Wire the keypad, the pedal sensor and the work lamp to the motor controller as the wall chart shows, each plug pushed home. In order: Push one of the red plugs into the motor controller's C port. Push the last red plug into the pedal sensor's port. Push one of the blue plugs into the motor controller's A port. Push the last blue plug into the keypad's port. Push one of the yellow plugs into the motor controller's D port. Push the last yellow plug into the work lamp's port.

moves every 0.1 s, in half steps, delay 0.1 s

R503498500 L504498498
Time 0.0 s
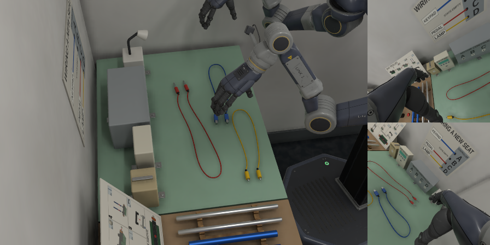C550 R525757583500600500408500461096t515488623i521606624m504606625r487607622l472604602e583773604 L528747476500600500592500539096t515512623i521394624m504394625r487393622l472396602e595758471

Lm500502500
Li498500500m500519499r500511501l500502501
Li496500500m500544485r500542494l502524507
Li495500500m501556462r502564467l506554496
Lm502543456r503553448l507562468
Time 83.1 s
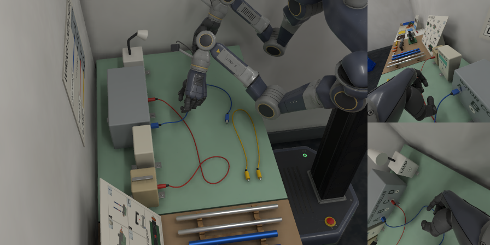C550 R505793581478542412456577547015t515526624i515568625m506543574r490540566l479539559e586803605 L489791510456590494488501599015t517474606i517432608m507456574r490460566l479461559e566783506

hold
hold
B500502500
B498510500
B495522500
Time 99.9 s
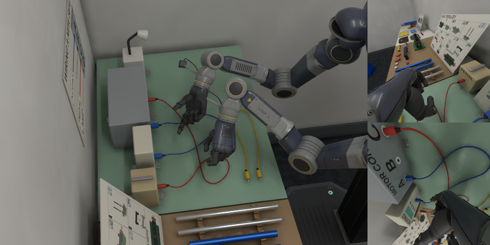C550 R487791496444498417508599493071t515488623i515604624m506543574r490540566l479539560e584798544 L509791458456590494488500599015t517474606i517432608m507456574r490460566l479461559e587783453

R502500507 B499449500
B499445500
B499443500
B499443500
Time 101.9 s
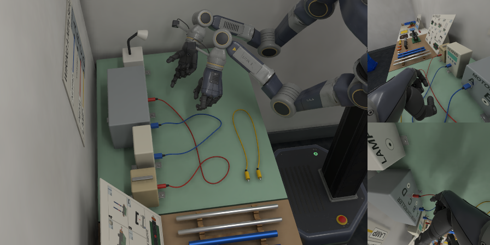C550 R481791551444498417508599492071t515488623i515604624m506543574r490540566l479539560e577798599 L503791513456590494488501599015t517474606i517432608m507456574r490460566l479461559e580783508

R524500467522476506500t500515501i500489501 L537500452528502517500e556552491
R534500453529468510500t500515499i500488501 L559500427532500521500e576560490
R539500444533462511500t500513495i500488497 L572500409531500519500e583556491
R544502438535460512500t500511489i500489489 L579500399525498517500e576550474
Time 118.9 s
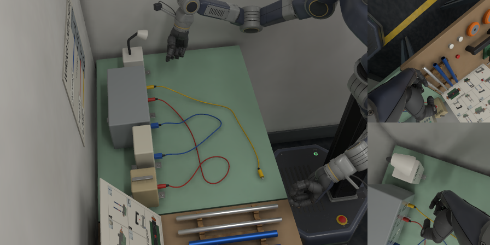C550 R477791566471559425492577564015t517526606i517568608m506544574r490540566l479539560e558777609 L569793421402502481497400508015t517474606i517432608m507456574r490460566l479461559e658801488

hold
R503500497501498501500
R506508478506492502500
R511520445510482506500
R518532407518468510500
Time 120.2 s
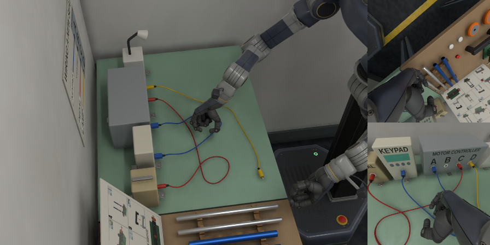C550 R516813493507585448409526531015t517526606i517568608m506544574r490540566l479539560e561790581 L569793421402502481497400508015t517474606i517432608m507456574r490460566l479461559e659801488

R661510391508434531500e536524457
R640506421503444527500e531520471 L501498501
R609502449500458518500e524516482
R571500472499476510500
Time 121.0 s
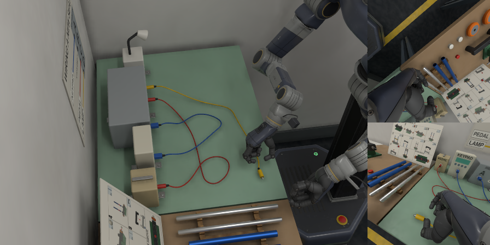C550 R555815468509590458402500478015t517526606i517568608m506544574r490540566l479539560e571796569 L569793421402502481496400508015t517474606i517432608m507456574r490460566l479461559e659801488

hold
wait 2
R500500506
hold
hold
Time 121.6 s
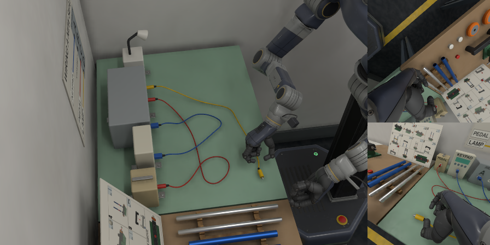C550 R555816468510590458402500478015t517526606i517568608m506544574r490540566l479539560e571796570 L569793421402502481497400508015t517474606i517432608m507456574r490460566l479461559e659801488

R501498501
hold
R503504497t500501500i500499500
R506522484
R510538474499498501500
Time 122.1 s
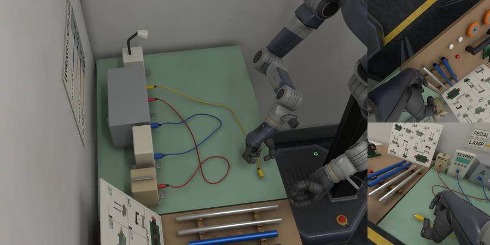C550 R555818467510590458402500478015t517526606i517568608m506544574r490540566l479539560e571796569 L569793421402502481497400508015t517474606i517432608m507456574r490460566l479461559e659801488

R510540477
R508536485
R502532494
R501526501
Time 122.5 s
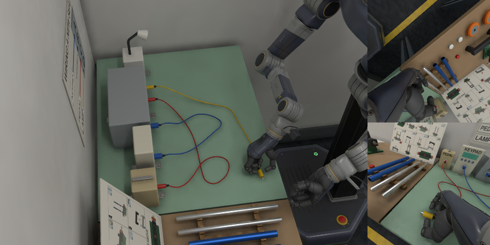C550 R556826463510590458403500477014t517527606i517568608m506544574r490540566l479539560e573797567 L569793421402502481497400508015t517474606i517432608m507456574r490460566l479461559e659801488

R501514501
R500504503
hold
Rt500504500i501495500
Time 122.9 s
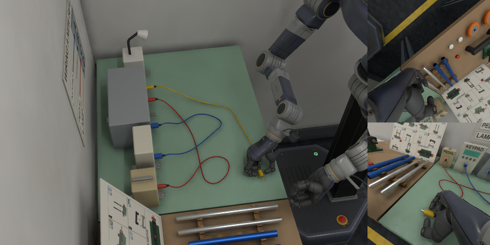C550 R556828463510590457403500477014t518527606i517568608m506544574r490540566l479539560e574798568 L569793421402502481497400508015t517474606i517432608m507456574r490460566l479461559e659801488

hold
hold
Ri500495500
Rt499502500i500495500
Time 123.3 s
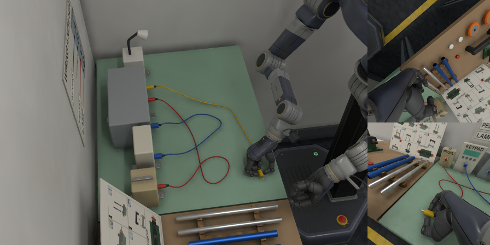C550 R556828463510590457403500477008t518530606i518563608m506544574r490540566l479539560e574798568 L569793421402502481497400508015t517474606i517432608m507456574r490460566l479461559e659801488

Ri500495500
Rt500503500i501495500
Rt500503500i501495500
Rt499500500i500499500
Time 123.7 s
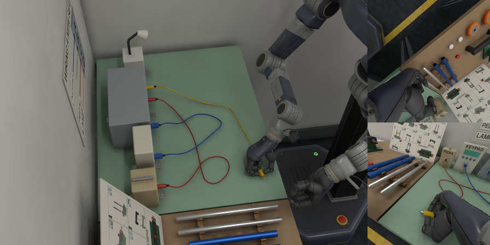C550 R556828463509590457403499477004t518532606i519558608m506544574r490540566l479539560e574798568 L569793421402502481497400508015t517474606i517432608m507456574r490460566l479461559e659801488

Rt500504498i500496497m500500499r500500499l500501498
Rt500508496i501493495m500500497r500500497l500500497
R500494506t501510495i502491494l501500497
R494468513500502500500t501509496i502491495m500500497r500500497l501500497
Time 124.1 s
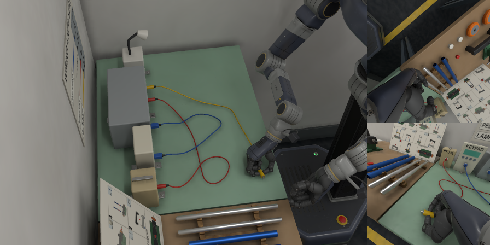C550 R556828463510590457403500477002t518534605i519557607m506544572r490540564l479539557e574798568 L569793421402502481497400508015t517474606i517432608m507456574r490460566l479461559e659801488

R483444528501508496500t501508497i502492496m500500497r500500497e483490507
R468434554502522489500t500504499i500495498m500500497l500500498e484490512
R455438575502532483500m500500497r500500497l500500498e490496518
R444448587502538480500t500505497i500493497m500500497l500500498e494500524
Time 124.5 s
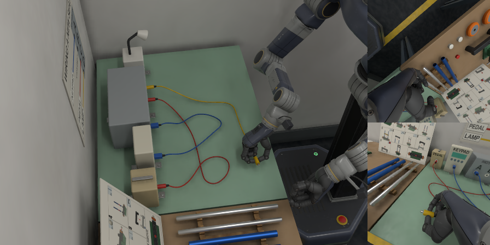C550 R551816471510590457401506489002t518534606i519558608m506544568r490540561l479539555e572797570 L569793421402502481497400508015t517474606i517432608m507456574r490460566l479461559e659801488

R439460596502538480500t501507496i502492496m500500497r500500497l500501498e499502528
R438472600499536480500t501508496i502491495m500500497l500501498e504506535
R437478602499536480500t501509496i502490495m500500497r499501498
R435482600497534482500t501510495i502489494m500501498l500501499
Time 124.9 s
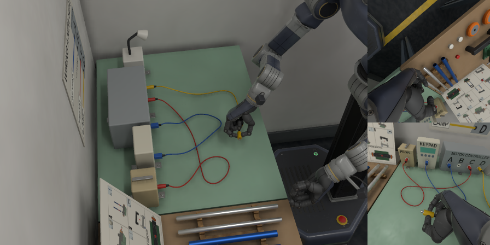C550 R537809492511588453404520517001t518534606i519557608m506544565r491540558l479540552e572798576 L569793421402502481497400508015t517474606i517432608m507456574r490460566l479461559e659801488

R435486600498530485500l500501499
R437488602498530485500t501507497i501492496m500501499r500501499
R437490602495530485500t501504498i499495497l500501499e502498534
R435496600493528486500i498495498r500501499e501496535
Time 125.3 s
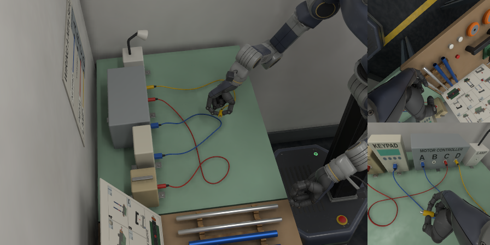C550 R521805517510585448415535540002t518534606i520557608m506545563r490541557l478541551e574799586 L569793421402502481497400508015t517474606i517432608m507456574r490460566l479461559e659801488

R435498600495528488500r500502499
R435498600495528488500
R434500599492528488500
R432502598491530489500
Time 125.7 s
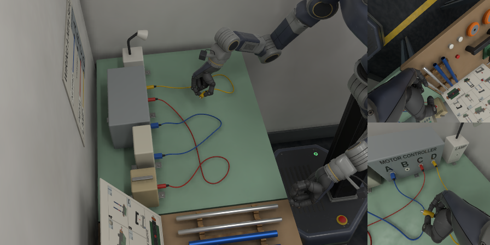C550 R506805539506581441430545555002t518534606i518558608m506545563r490543556l478542551e573797591 L569793421402502481497400508015t517474606i517432608m507456574r490460566l479461559e659801488

R432504598491530489500e483482528
R432506598491530489500i501494497
R431510596488532489500t500503498
R431512594487532491500t500504498
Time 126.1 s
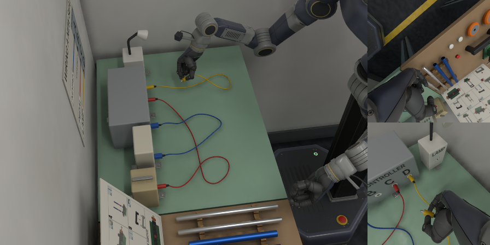C550 R492806558500576435446555564002t518534606i518558608m506545563r490543556l478542551e570794596 L569793421402502481497400508015t517474606i517432608m507456574r490460566l479461559e659801488

R432512592487534491500t500505498i501493496
R432514589485538490500t501507497i502491495
R431518584482540490500t501508496
R435520571480542493500t501509495i502490494
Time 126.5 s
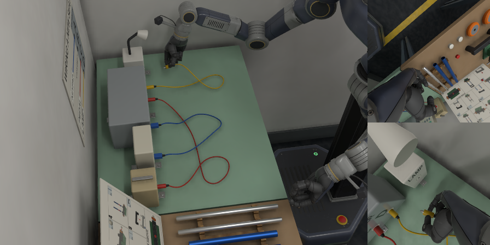C550 R476810577488568428469566568002t518534606i519557608m506545563r490543556l478542551e564788599 L569793421402502481497400508015t517474606i517432608m507456574r490460566l479461559e659801488

R444520554483540495500t501510495i502489494e475470510
R457518534487532497500
R468514518491522498500
R485508505496512499500
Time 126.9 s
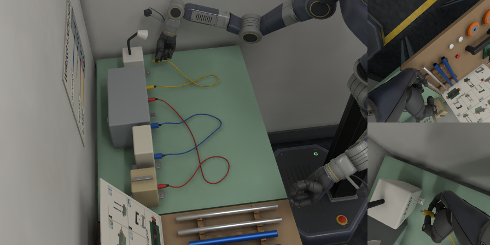C550 R463814588470559425491577564002t518534606i519557608m506545563r490543556l478542551e557780601 L569793421402502481497400508015t517474606i517432608m507456574r490460566l479461559e659801488

Rt500507497i501492495
Rt500504498i500495497
R501498499501500501500t500503498
R499500499
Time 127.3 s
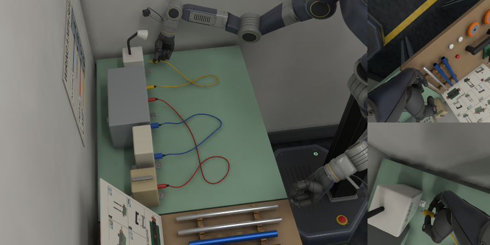C550 R462814588469559425492577564002t518534606i518558608m506545563r490543556l478542551e557780601 L569793421402502481497400508015t517474606i517432608m507456574r490460566l479461559e659801488

R496500499500502497500
R490500499501502496500
R487500499501504496500
R492500501501504496500
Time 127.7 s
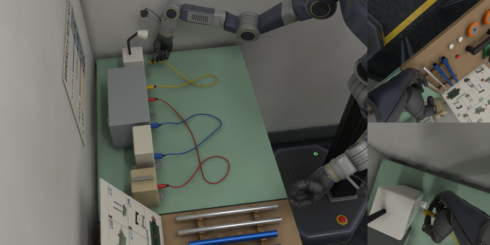C550 R460815588469560426494577564002t518534606i518558608m506545563r490543556l478542551e555778600 L569793421402502481496400508015t517474606i517432608m507456574r490460566l479461559e659801488

R497498500
hold
hold
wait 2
R501500499
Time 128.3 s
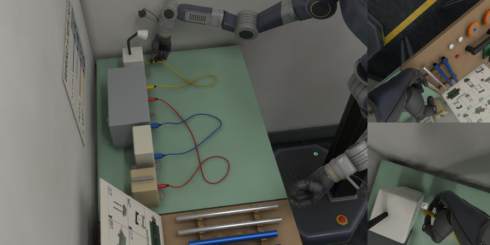C550 R459815588469560427496576564002t518534606i518558608m506545563r490543556l478542551e553776600 L569793421402502481497400508015t517474606i517432608m507456574r490460566l479461559e659801488

hold
hold
R501496496499498501500
R498496493
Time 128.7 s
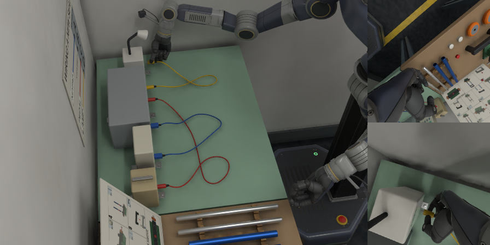C550 R459815588469560426496577564002t518534606i518558608m506545563r490543556l478542551e553776600 L569793421402502481496400508015t517474606i517432608m507456574r490460566l479461559e659801488

R496498496500498503500
R496498499
R496498499
R496498499
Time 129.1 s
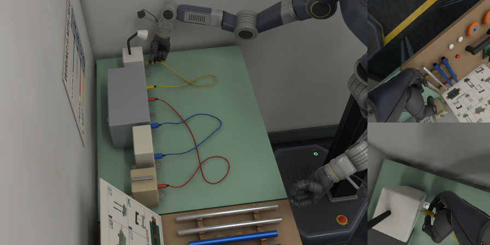C550 R458815587469560426495577564002t518534606i518558608m506545563r490543556l478542551e553775599 L569793421402502481497400508015t517474606i517432608m507456574r490460566l479461559e659801488

R496496499
R496496499
R496498499t500504498i502493496
Rt500505498i502492496
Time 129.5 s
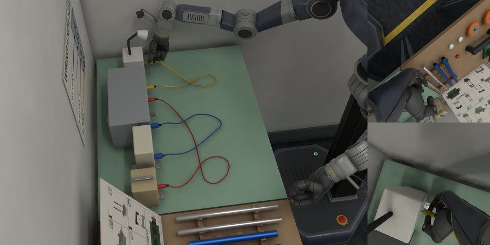C550 R457815587469560426495577564002t518534606i518558608m506545563r490543556l478542551e552774599 L569793421402502481497400508015t517474606i517432608m507456574r490460566l479461559e659801488

Rt501506497i502491495
Rt501507497i501490495
Rt501510495i502487492
Rt502516492i503483489m500500501
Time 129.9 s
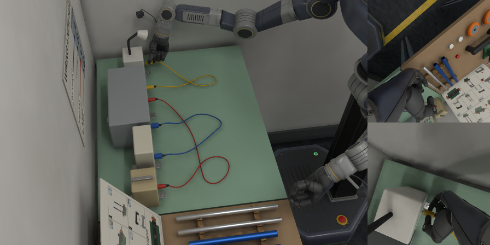C550 R457815587469560426495577564002t517534606i518557607m506545563r490543556l478542551e552774599 L569793421402502481497400508015t517474606i517432608m507456574r490460566l479461559e659801488

R497496497t502517491i504482488
R494494498t502518491
R493492496
R490492496m500500499
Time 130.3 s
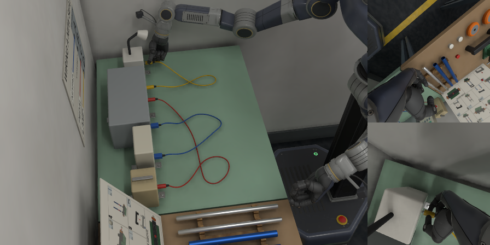C550 R456815587469560426495577564001t516535606i519557607m506545563r490543556l478542551e551773599 L569793421402502481497400508015t517474606i517432608m507456574r490460566l479461559e659801488

R488492495
R485492492
R483492493
R483490493
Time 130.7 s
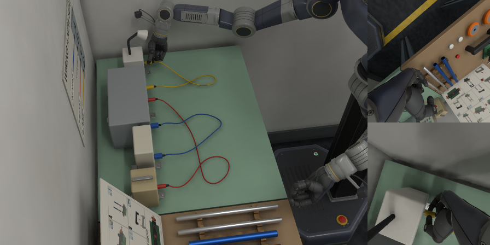C550 R455815587469560426495577564001t515535606i519557607m506545563r490543556l478542551e550772598 L569793421402502481497400508015t517474606i517432608m507456574r490460566l479461559e659801488

R484490494
Rt506517490i504482489
R487490494
hold
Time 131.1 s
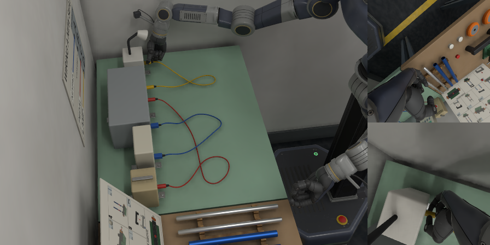C550 R455815587470560426496577564001t515535605i519557607m506545562r490543556l478542551e549770598 L569793421402502481497400508015t517474606i517432608m507456574r490460566l479461559e659801488

hold
R494490495
R500490494t504513493i503486492
R501492496t500505498i501495498
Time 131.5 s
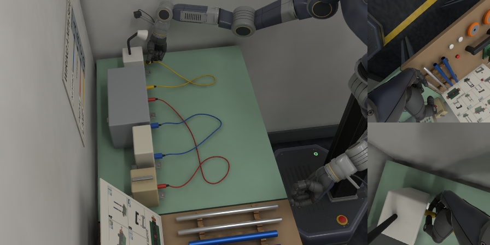C550 R455815587469560426495577564001t516535605i519557607m506545562r490543556l478542551e549771598 L569793421402502481497400508015t517474606i517432608m507456574r490460566l479461559e659801488

R503492497t499499500i500501500
Rt499498500i500501500
R504490498t499496501i500502499
R516476509t499495501i500502499
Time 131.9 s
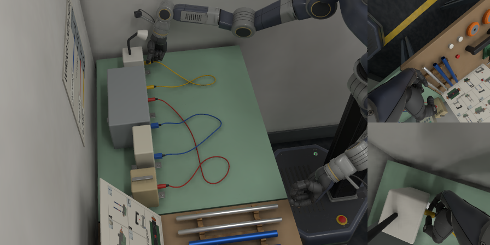C550 R455815587469560426495577564004t515533606i518560608m506545562r490543556l478542551e550772598 L569793421402502481496400508015t517474606i517432608m507456574r490460566l479461559e659801488

R529458515t500493500i499507499m500499505r500498504l500498504
R545442500t501495500i499507499m500499506r500499504l500499503
R557434478t502497500i499506500m500500506r500498507l501498506
R562436469i500501500m500500506
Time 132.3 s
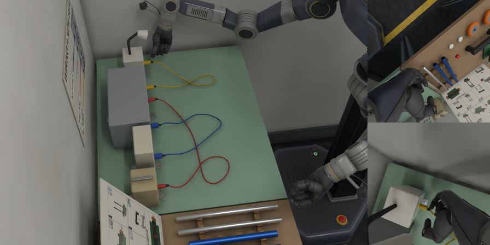C550 R464803586469560426494576564015t516526606i517569607m506544568r490541560l478540554e555778601 L569793421402502481497400508015t517474606i517432608m507456574r490460566l479461559e659801488

R559438469m500500506r500500504l500500503e517520505
R548450476r500500502l500500502
R534464482r500500502l500500502
R518480492
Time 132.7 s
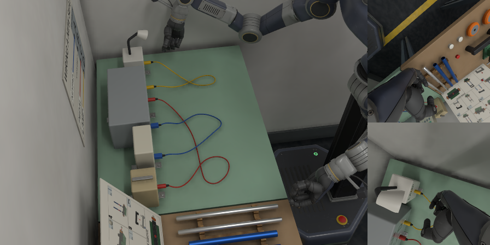C550 R474792581468560426495576564015t517526606i517568607m506544574r490541564l478540558e558781601 L569793421402502481497400508015t517474606i517432608m507456574r490460566l479461559e659801488

Rr500500502
hold
hold
R503498500
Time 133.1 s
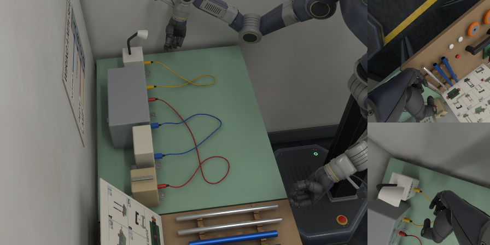C550 R475791581469560426495577564015t517526606i517568607m506544574r490541566l478539559e558781601 L569793421402502481496400508015t517474606i517432608m507456574r490460566l479461559e659801488

hold
hold
hold
hold
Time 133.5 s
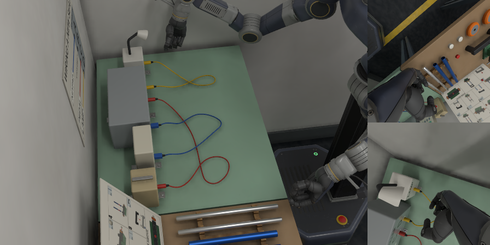C550 R475791581469560426494577564015t517526606i517568607m506544574r490541566l478539559e558781601 L569793421402502481497400508015t517474606i517432608m507456574r490460566l479461559e659801488

hold
hold
hold
hold
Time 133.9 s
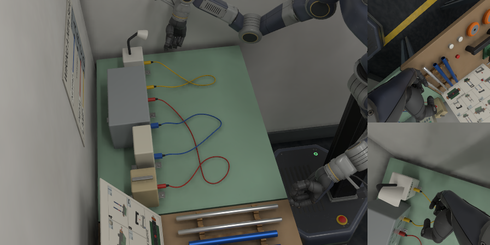C550 R475791581469560426494577564015t517526606i517568607m506544574r490541566l478539559e558781601 L569793421402502481497400508015t517474606i517432608m507456574r490460566l479461559e659801488

done
